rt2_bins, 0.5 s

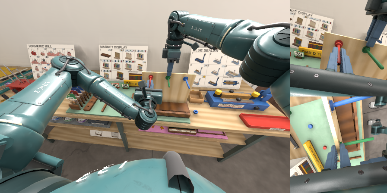R 576 11 246, -1 0 -100, -99 -14 1, 8. L 500 93 220, 99 14 0, 14 -99 0, 7. Base. Head 14 42. Camera 110 20 487, 72 18 -67, 24 -97 0

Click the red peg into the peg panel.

0 128 128 128 128 128 128 255 137 129 127 128 128 128 255 128 128 128 128 128
